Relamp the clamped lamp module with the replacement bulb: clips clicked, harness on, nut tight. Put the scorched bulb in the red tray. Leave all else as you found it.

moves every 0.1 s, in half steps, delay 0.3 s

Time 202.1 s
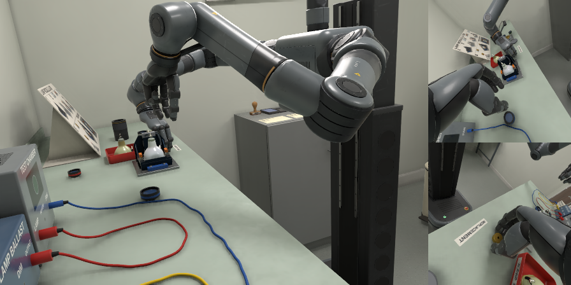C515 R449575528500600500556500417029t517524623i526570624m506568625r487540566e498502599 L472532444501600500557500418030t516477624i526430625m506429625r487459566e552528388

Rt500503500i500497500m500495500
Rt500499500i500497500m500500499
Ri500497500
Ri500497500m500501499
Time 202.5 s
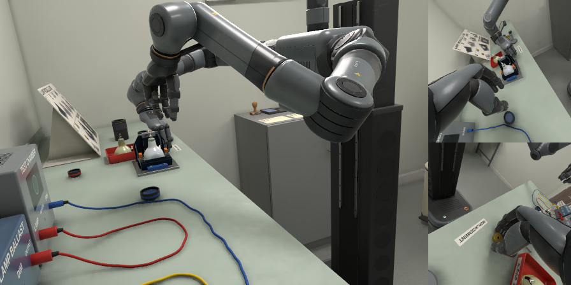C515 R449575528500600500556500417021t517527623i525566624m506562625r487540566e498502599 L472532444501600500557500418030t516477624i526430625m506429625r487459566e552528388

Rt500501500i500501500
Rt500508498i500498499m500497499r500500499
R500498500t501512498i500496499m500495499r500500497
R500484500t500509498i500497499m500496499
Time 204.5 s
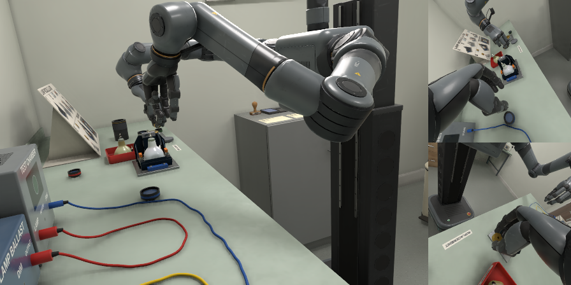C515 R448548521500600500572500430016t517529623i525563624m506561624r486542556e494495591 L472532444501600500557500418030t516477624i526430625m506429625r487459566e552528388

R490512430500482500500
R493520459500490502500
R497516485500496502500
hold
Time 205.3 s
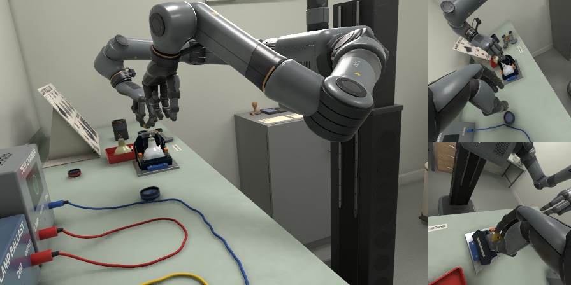C515 R444547502500600500585500447016t517529623i525563624m506560624r486543556e485497571 L472531444501600500557500418030t516477624i526430625m506429625r487459566e553528388

R500510498
R500514500502500500500
R500514500502508500500t502519494
R500508500500548500500e516490547
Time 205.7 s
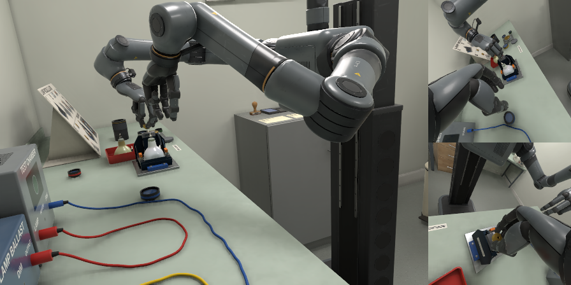C515 R444547501500600500585500447016t517529623i525563624m506560624r486543556e485498571 L472532444501600500557500418030t516477624i526430625m506429625r487459566e552528388

R500502500500594500500e531476585
R500502502500614500500
R500502502500616500500
R500502502498604501500e549464571
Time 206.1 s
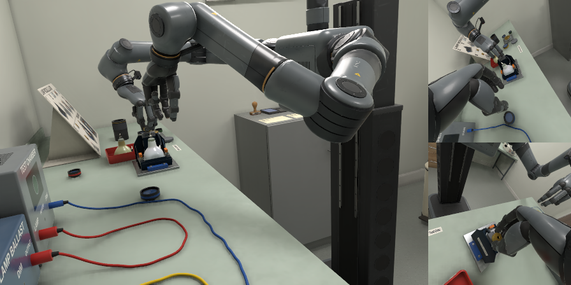C515 R444549501500600501560501420016t517529623i525563624m506560624r486543556e488496580 L472532444501600500557500418030t516477624i526430625m506429625r487459566e552528388

R500502502498592501500e544452547
R498502501500584500500
R498502501500582500500
R500500500498578501500
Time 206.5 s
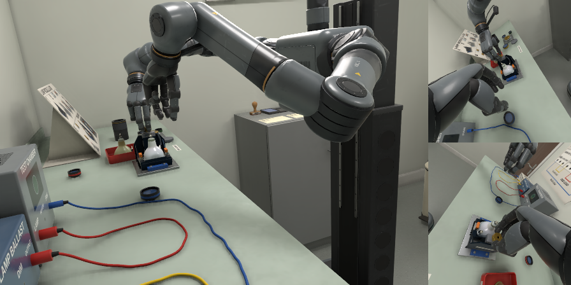C515 R444549502500600501487501401016t517529623i525563624m506560624r486543556e498488594 L472531444501600500557500418030t516477624i526430625m506429625r487459566e553528388

R500502500498576501500e511484505
R500502500500578500500
R500502500502582500500
R500502500502590500500e479492468
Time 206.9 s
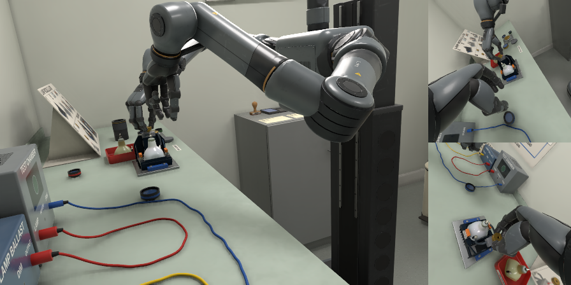C515 R445550502501600500433501425016t517529623i525563624m506560624r486543556e503483598 L472532444501600500557500418030t516477624i526430625m506429625r487459566e552528388

R500502500500604500500
R500502500501614502500e459488423
R500502500502616500500
R498502501502618500500e462490399
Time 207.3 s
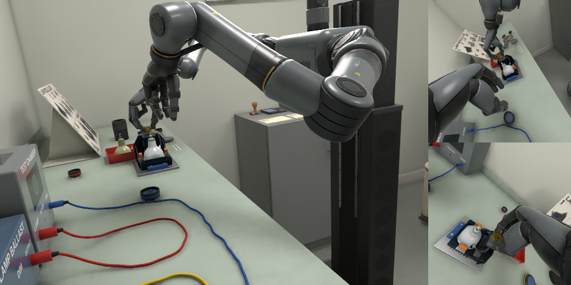C515 R445550502502600499401501485016t517529623i525563624m506560624r486543556e498481591 L472531444501600500557500418030t516477624i526430625m506429625r487459566e552528388

R500502502502620500500
R500500500504600499500t501512497i500494499m500495498
R500500500502554499500t500502500i500499500m500499500
Rt500499500i500501500m500501500
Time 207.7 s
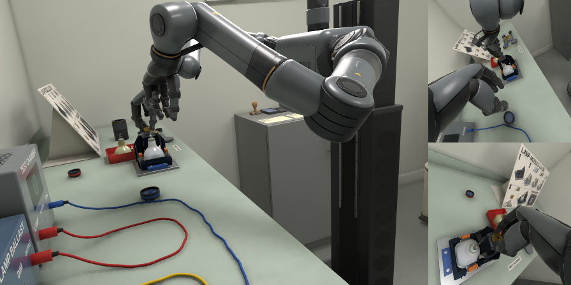C515 R445550501500600498419501558016t517529623i525563624m506560624r486543556e492480576 L472531444501600500557500418030t516477624i526430625m506429625r487459566e552528388

Rt501499500i500502500m500501500
R500502500502500499500t501499500i500502500m500502500
Rt500498500i500503500m500503500e501494494
R500500500t500495500i501506500m500509500r500499503
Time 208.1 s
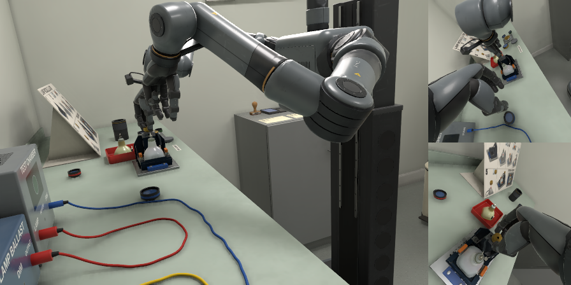C515 R445549501500600499444501583019t516527624i525564624m506561624r486543556e489480565 L472531444501600500557500418030t516477624i526430625m506429625r487459566e552528388

Rt500494500r500498506
Rt500497500r500498508
Rr500499506
R500500500500482500500t500501500r500500504
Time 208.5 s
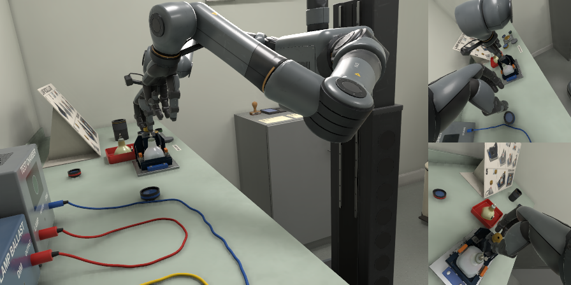C515 R445550501500600500444500583030t516522624i526570624m506569624r487541559e489480564 L472532444501600500557500418030t516477624i526430625m506429625r487459566e552528388

R500498498500436500500r500500503
R500498500500398500500e524496584
R501498502498384500500
R500498502498382500500e540508602
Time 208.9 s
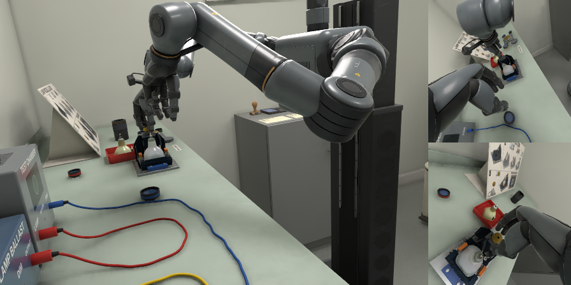C515 R445550501500600500427500569032t517522624i526571625m506571624r487540566e490480569 L472532443501600500557500418030t516477624i526430625m506429625r487459566e552528388

R500500500498382500500
R500500498498386500500
R500498500498398501500e534506555
R500498502498408501500
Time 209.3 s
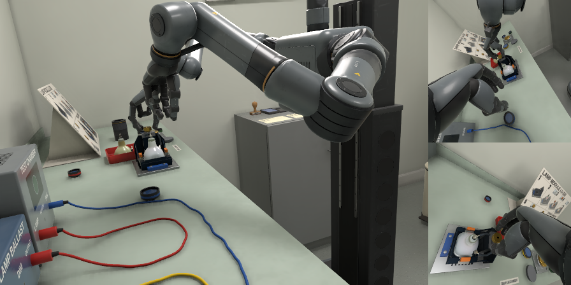C515 R445550502501600500400501500032t517522624i526571625m506571624r487540567e495480585 L472531444501600500557500418030t516477624i526430625m506429625r487459566e552528388

R498496500498416501500
R498498500498422500500
R498498501498426500500
R498498500500424500500e479538493
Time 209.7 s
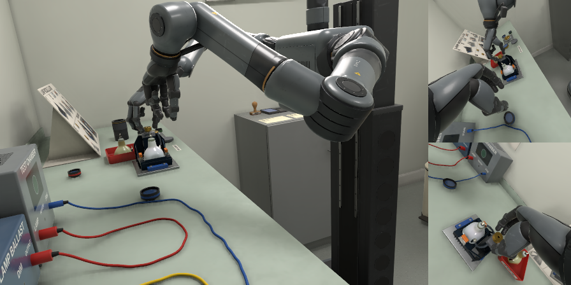C515 R445550502500600501433501426032t517522624i526571625m506571624r487540567e503482597 L472531444501600500557500418030t516477624i526430625m506429625r487459566e553528388

R500498498500416500500e464570485
R500502500500410498500t500502500i500499500m500499500e457578472
R500500502500400498500t500508500i499493500m500493500
R500500500500390498500t500509500i499491500m500491500
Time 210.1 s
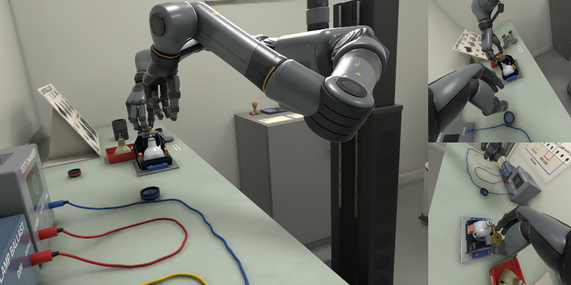C515 R445549502500600501485501401032t517522624i526571625m506571624r487540567e498490596 L472531444501600500557500418030t516477624i526430625m506429625r487459566e553528388

R500500498500382498500t501505499i500498500m500498500r500500499
R500500498500386498500t501510497i500496498m500497498r500500497e456522391
R500500498502422499500t502517494i499493497m500495497
Rt501518494i499491497m500493497r500500497
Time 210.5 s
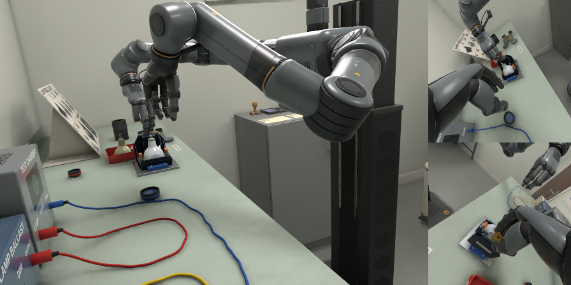C515 R444549502499600500561500421020t517528624i525565625m506564624r487540567e488501581 L472531444501600500557500418030t516477624i526430625m506429625r487459566e552528388

R502498499502532500500t500518494m500494498r500500497
R502498499502586500500m500494498r500500497e528484581
R502498500502614500500r500500497
R502498500500618500500t502517495r500500497
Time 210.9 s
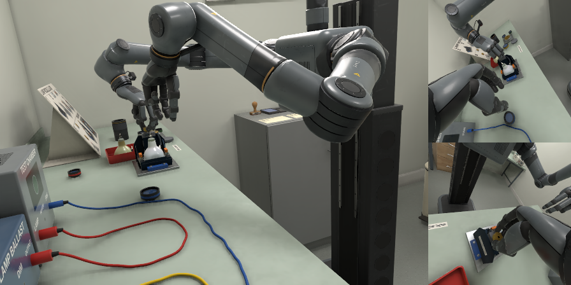C515 R444550502500600500578500438017t517531623i525565624m506563623r487540563e486502574 L472532444501600500557500418030t516477624i526430625m506429625r487459566e552528388

R500498498500608500500t503517495e548466575
R499498498500594502500r500501497e543454551
R498500500500586502500
R498500500498584501500
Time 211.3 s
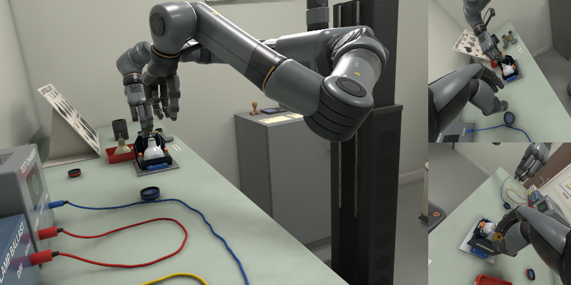C515 R444550502501600501514501401016t515531623i525565624m506563623r487540560e493498590 L472531444501600500557500418030t516477624i526430625m506429625r487459566e552528388

R499498498498582501500r500501499
R499498498498584500500e507488504
R499500498500588500500
R499500498500594500500e483492476
